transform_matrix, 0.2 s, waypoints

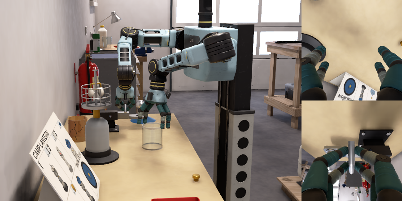R 400 -138 150, -10 -56 -82, 99 -17 -1, 7, tips 18 -12 131, 19 11 131, -19 11 131, -19 -12 131. L 364 250 166, 13 10 -99, -60 80 0, 99, tips 19 58 131, 19 -57 131, -19 -57 132, -19 57 131. Base. Camera 783 1776 614, -25 -94 -22, -97 26 0
right matrix: 0.136 0.985 -0.103 0.400 0.813 -0.170 -0.557 -0.138 -0.567 -0.008 -0.824 0.150; gripper: 0.007; thumb: 0.018 -0.012 0.131; index: 0.019 0.011 0.131; middle: -0.019 0.011 0.131; ring: -0.019 -0.012 0.131
left matrix: -0.786 -0.604 0.135 0.364 -0.595 0.797 0.103 0.250 -0.170 0.001 -0.985 0.166; gripper: 0.099; thumb: 0.019 0.058 0.131; index: 0.019 -0.057 0.131; middle: -0.019 -0.057 0.132; ring: -0.019 0.057 0.131
base: 0.000 0.000 0.000

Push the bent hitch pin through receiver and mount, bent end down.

right matrix: 0.140 0.985 -0.097 0.430 0.814 -0.170 -0.555 -0.137 -0.563 -0.001 -0.826 0.124; gripper: 0.000; thumb: 0.019 -0.003 0.128; index: 0.019 -0.002 0.125; middle: -0.019 -0.002 0.125; ring: -0.019 0.000 0.126
left matrix: -0.786 -0.604 0.134 0.364 -0.595 0.797 0.103 0.250 -0.169 0.001 -0.986 0.166; thumb: 0.019 0.057 0.131; ring: -0.019 0.058 0.131
